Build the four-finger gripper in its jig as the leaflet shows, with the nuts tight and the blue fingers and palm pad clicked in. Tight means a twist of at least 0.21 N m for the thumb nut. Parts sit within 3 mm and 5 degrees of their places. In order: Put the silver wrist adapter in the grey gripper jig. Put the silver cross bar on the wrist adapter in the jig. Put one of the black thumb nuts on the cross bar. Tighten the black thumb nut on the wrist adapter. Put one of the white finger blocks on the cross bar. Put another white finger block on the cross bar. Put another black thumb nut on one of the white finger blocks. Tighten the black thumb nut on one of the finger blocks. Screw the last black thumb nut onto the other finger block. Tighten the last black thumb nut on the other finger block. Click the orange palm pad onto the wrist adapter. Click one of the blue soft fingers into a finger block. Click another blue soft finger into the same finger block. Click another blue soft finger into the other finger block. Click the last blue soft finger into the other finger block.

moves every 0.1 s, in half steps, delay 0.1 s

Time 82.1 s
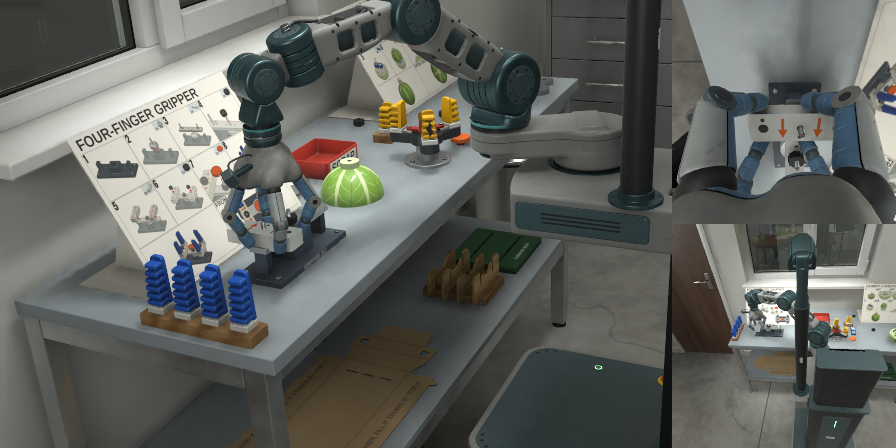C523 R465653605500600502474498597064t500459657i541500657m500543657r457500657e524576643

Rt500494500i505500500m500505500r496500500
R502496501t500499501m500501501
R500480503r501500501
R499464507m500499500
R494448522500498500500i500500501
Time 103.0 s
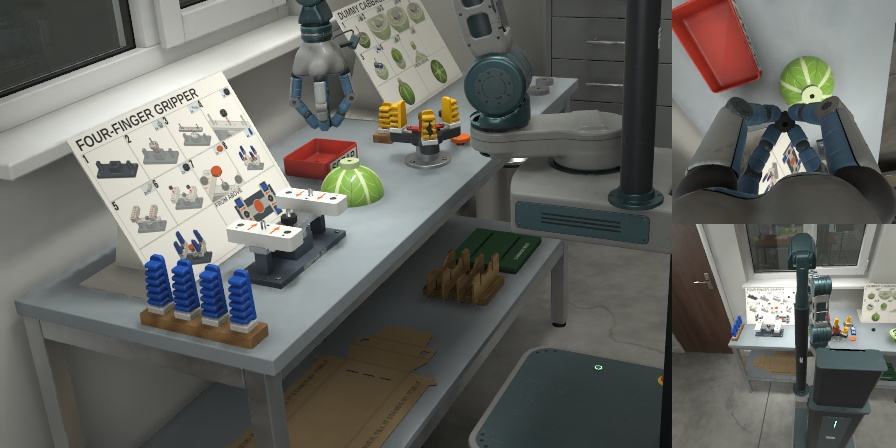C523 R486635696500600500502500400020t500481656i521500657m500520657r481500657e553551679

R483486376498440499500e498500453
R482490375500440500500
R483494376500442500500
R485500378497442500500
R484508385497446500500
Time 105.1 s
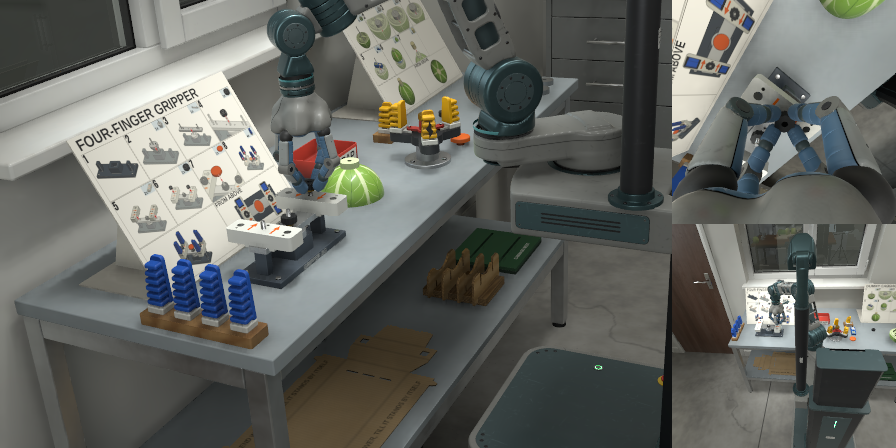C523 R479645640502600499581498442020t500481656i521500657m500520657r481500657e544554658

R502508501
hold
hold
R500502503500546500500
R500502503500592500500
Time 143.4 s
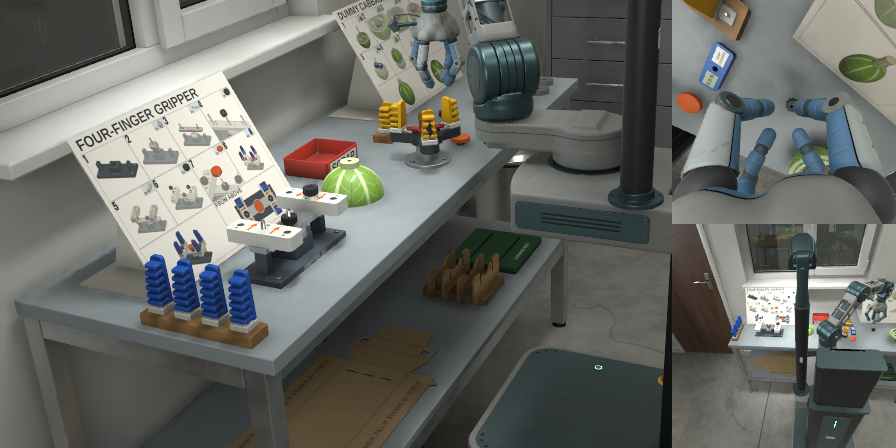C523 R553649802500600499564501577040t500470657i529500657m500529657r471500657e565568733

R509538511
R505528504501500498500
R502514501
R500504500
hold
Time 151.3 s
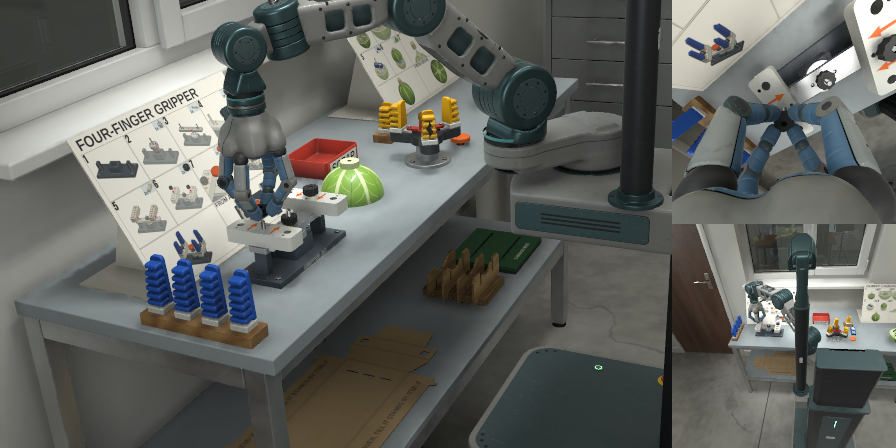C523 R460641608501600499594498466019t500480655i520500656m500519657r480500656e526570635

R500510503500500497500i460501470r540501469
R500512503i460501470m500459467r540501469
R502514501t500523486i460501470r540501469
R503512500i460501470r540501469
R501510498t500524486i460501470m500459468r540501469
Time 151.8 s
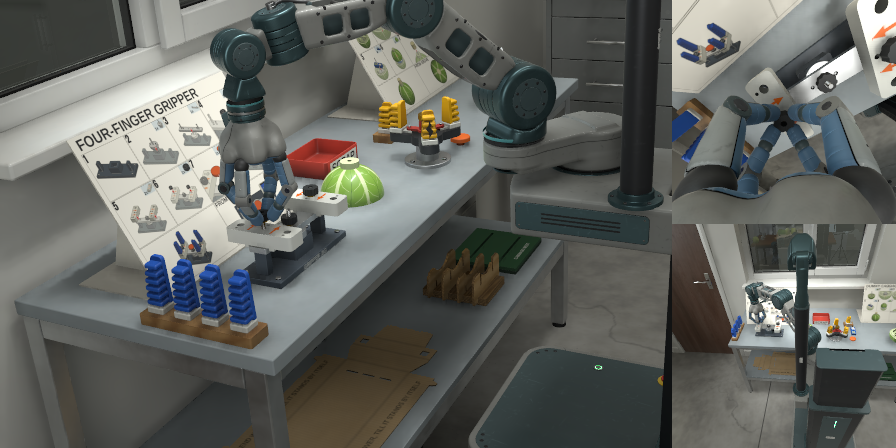C523 R461644608503600499594497466019t500480656i520500656m500518656r481500656e525571636

R501508498i460501470r540501469
R501506498i460501470r540501469
R500504500i460501470r540501469
Ri460501470r540501469
Ri460501470r540501469
Ri460501470r540501469
R500502500500508500500i460501470r540501469
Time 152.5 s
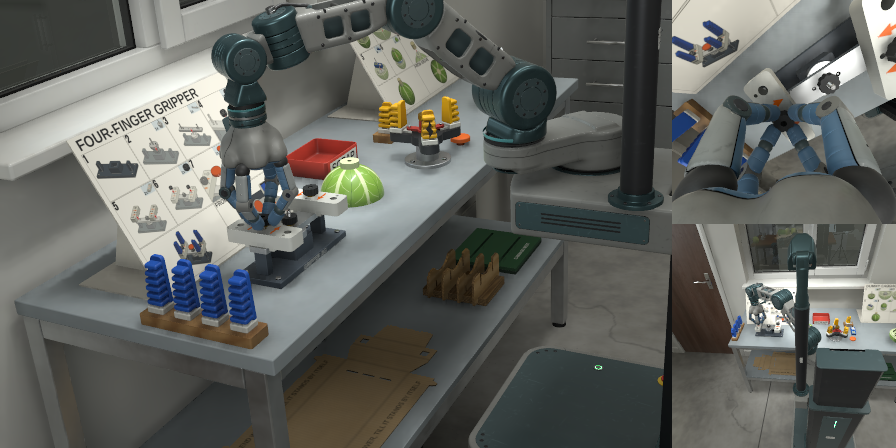C523 R461646608503600499594497466019t500480656i520500656m500518656r481500656e525571635

R500502500500548500500i460501470r540501469
R500502500500590500500i460501470r540501469
R500502500500610500500i460501470r540501469
R502502501500616500500i460501470r540501469
R502502501500618500500i460501470r540501469e512496486
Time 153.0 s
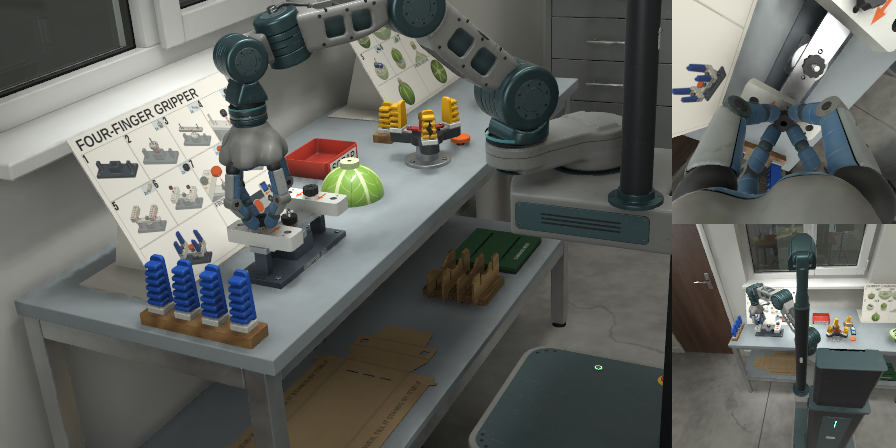C523 R461646608501600498563498423019t500480656i520500656m500518656r481500656e526570635

R502502501498616499500
R503502500498614499500
R502502501500614500500
R503502500500616500500
R503502500500616500500
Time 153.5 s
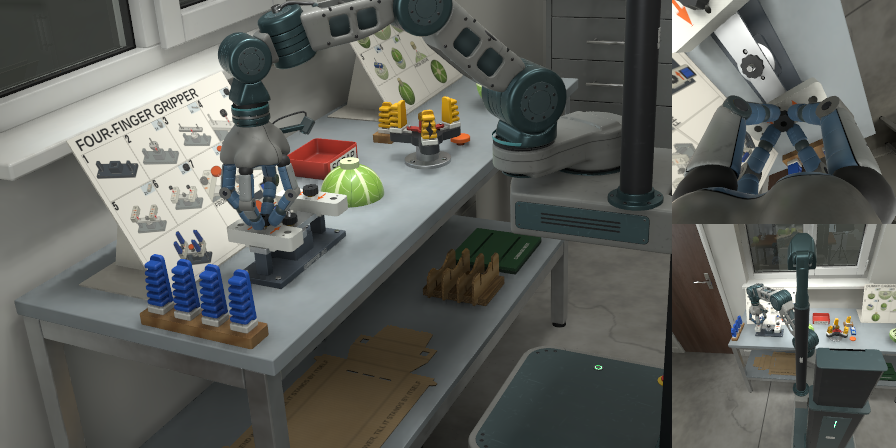C523 R461646608499600498463497407019t500480656i520500656m500518656r480500656e529570632

R503502500498614499500e507508483
R500502500498614499500
R500502500500616500500
R500502500500616500500
R501502498500614500500
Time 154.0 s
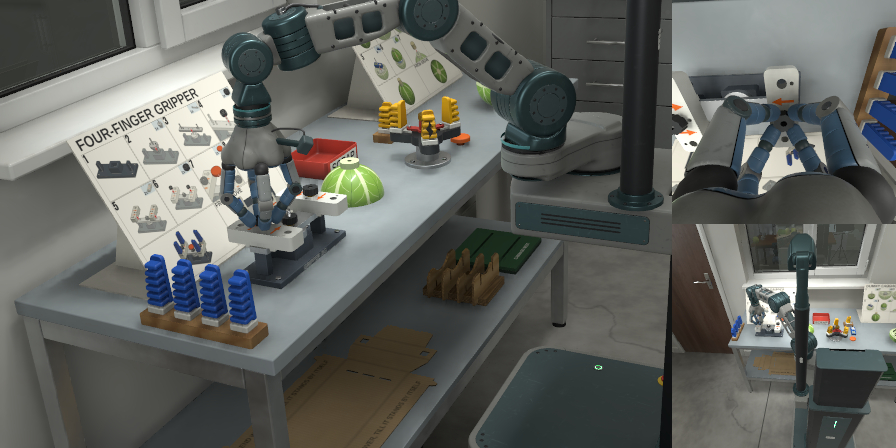C523 R461646608497600500401497488019t500480656i520500656m500518656r481500656e531571628

R501502498500614500500
R500502500500616500500
R501502498500614500500e500516484
R500502500500614500500
R501502498500616500500
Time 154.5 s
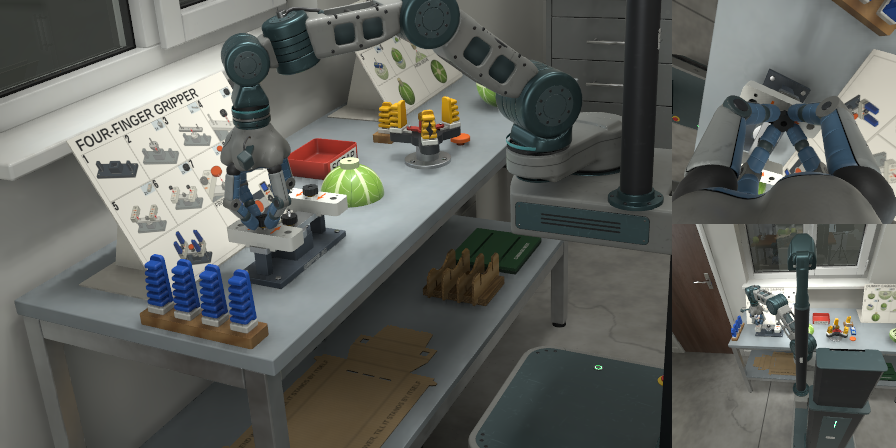C523 R461646608499600502442497581019t500480656i520500656m500518656r481500656e531574625

R500502500500616500500
R500502500500614500500e499524489
R498502499500614500500
R498502499500608500500t500518490i468501479m500468478r532501479
R500502500500568500500t500506497i488500494m500488494r512500494
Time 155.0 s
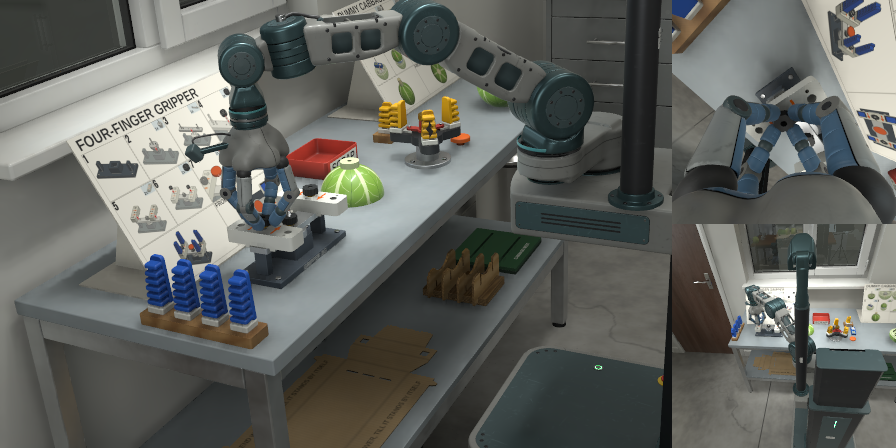C523 R461646608502600502543497590019t500480656i520500656m500518656r481500656e530580622

R500502500502524501500t500499500i501500500m500501500r499500500
Rt500497500i503500500m500503500r497500500
R500502500500500500500
hold
R500500500500492500500r499500500
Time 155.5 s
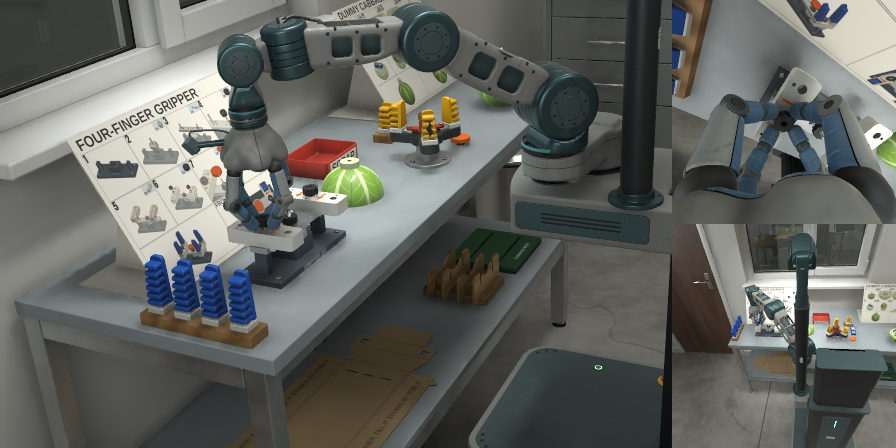C523 R461646608502600502568497573026t500477656i524500657m500522657r477500657e530581622

R500498500499452502500t500501500
R499496502496410502500
R500496500496392502500
R500496500497388500500
R500496500499388502500e502494504
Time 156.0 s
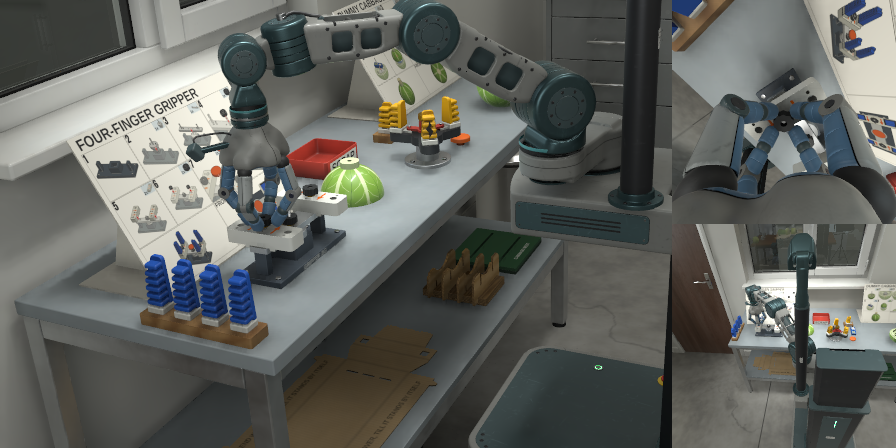C523 R461646608501600501531499595026t500477656i524500657m500522657r477500657e531578624

R500498500499388502500
R501500498500388500500
R499500502500388500500
R499500502500388500500m500499499
R500500500500388500500
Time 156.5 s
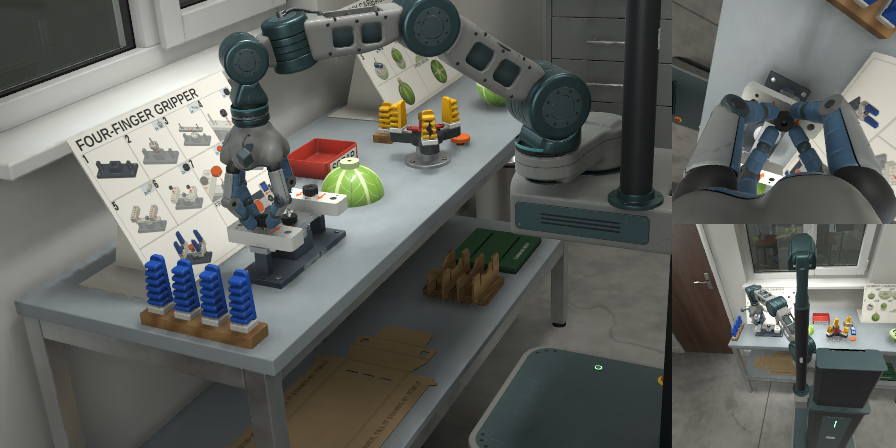C523 R461646608500600500426500567027t500477656i524500657m500523657r476500657e531576625

R502500501501388498500e499498502
R500500500501388498500
R501500498500388500500
R500500503500388500500
R500498500500388500500
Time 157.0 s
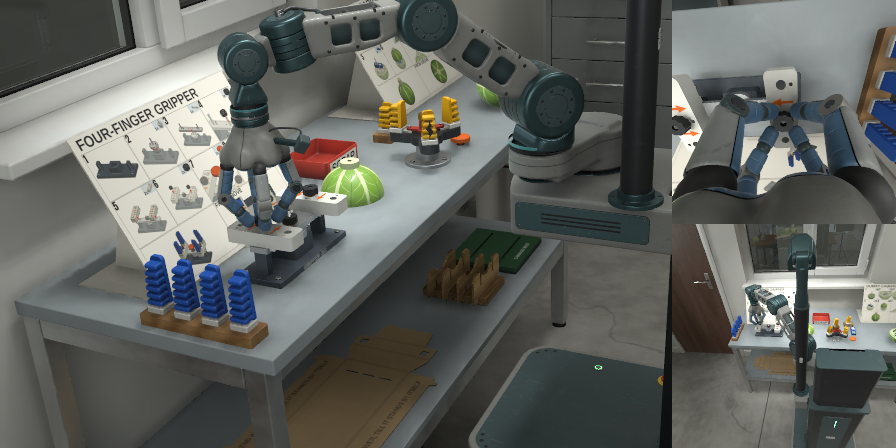C523 R461646608500600500405500470026t500477656i524500657m500522656r476500657e530574627

R501498498500388500500e499496502
R500500500500388500500
R500500500502388501500
R499500502502388501500
R500500500500388500500
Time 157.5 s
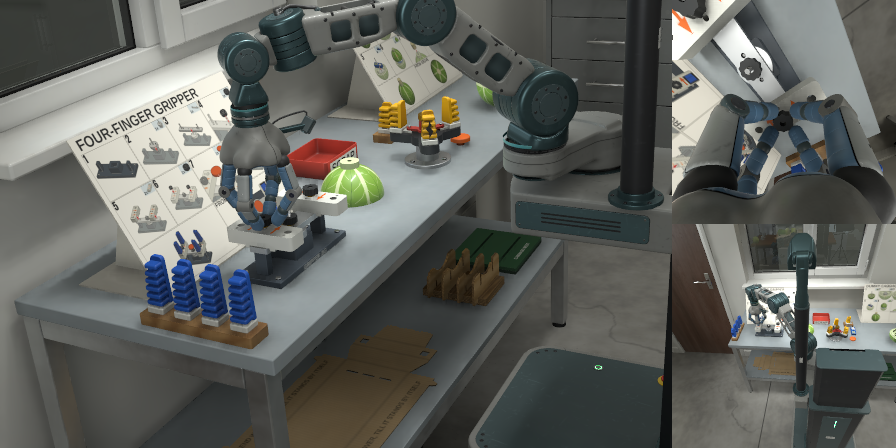C523 R461646608500600500468500405026t500477656i524500657m500522656r476500657e530572628

R502500501500388500500
R500500500500388500500
R500498500500388500500e499500504
R500500500500388500500
R501500498500388500500
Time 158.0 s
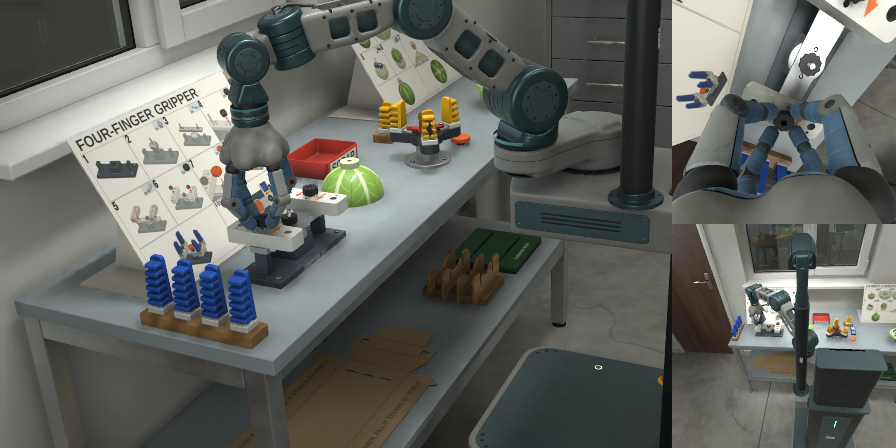C523 R461646608500600500573500432026t500477656i524500657m500523656r476500657e529571631

R500500503500396500500t500497502i497500501m500498502r503500501
R500498503500434500500
R500498500i497500501m500503501r504500501
Rt500499500i495500500r505500500
R500500500500500500500t500506497i491500495m500489495r510500495
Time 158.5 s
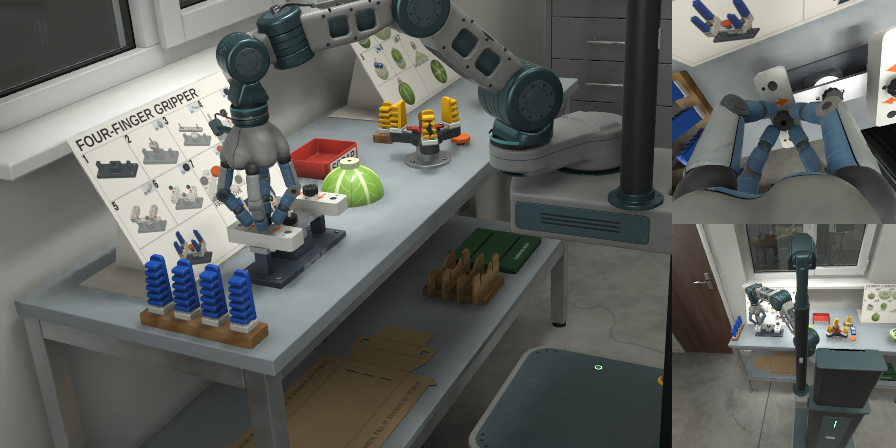C523 R461646608500600500600500496029t500474658i522500658m500523658r478500658e528570632

Rt500518491i474500485m500471485r526500484
Rt500526485i461500472m500460473r539500471
Rt500526485i459500469m500459470r541500469
Rt500525485
hold
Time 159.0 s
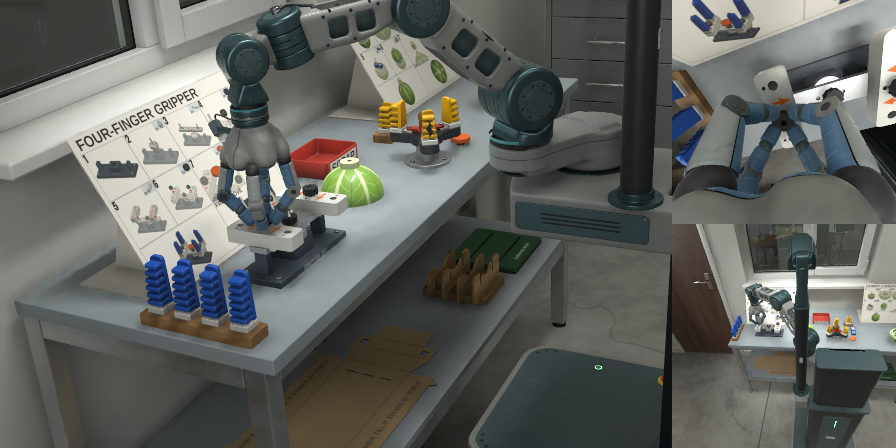C523 R461646608501600500600499496021t500479655i520500657m500519656r481500657e528570632

hold
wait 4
R500496500499548502500
R500496500499594502500
R501496498500612500500
R500498500500614500500e507506483
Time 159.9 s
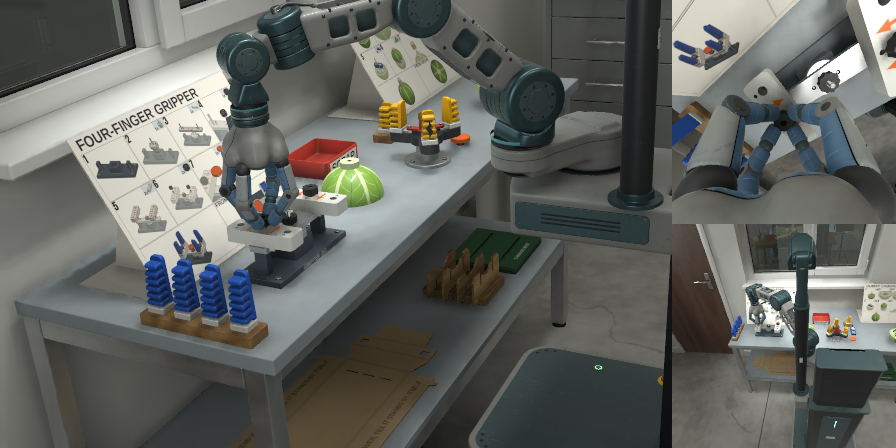C523 R461646608500600499589500454021t500479655i520500657m500519656r481500657e528570632

R500498500500614500500
R501498498500614500500
R499498502500614500500
R500498500500614500500
R502496501500614500500
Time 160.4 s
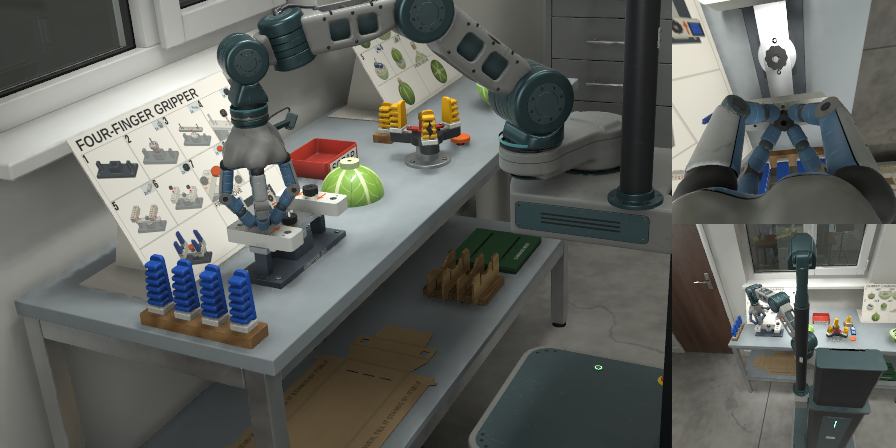C523 R461646608500600500514500401021t500479655i520500657m500519656r481500657e529572629

R502496501500614500500e502512486
R499498502500614500500
R500498500500614500500
R500496503500614500500
R502496501500614500500
